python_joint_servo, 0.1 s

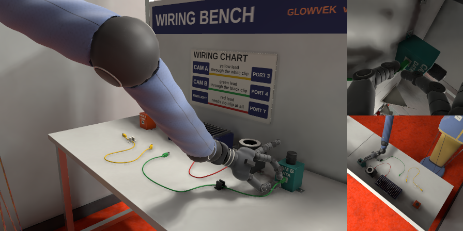R joints 50 63 -94 81 17 -49 72, 868 -734 50, 74 -52 -42, 59 20 78, 64, tips 0 -22 178, 15 127 155, -15 1 169. Torso joints 928. Base. Camera 35 -1150 518, 63 73 -28, 76 -65 1
arm.servo_j([0.876, 1.098, -1.644, 1.412, 0.299, -0.857, 1.259])
arm.gripper.move(0.064)
arm.move_thumb(0.000, -0.022, 0.178)
arm.move_index(0.015, 0.127, 0.155)
arm.move_middle(-0.015, 0.001, 0.169)
torso.move(0.928)
base.move(0.000, 0.000, 0.000)

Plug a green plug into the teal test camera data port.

arm.servo_j([0.875, 1.099, -1.645, 1.412, 0.302, -0.848, 1.258])
arm.gripper.move(0.049)
arm.move_thumb(0.000, 0.003, 0.167)
arm.move_middle(-0.015, -0.014, 0.161)
base.move(0.000, 0.000, -0.001)
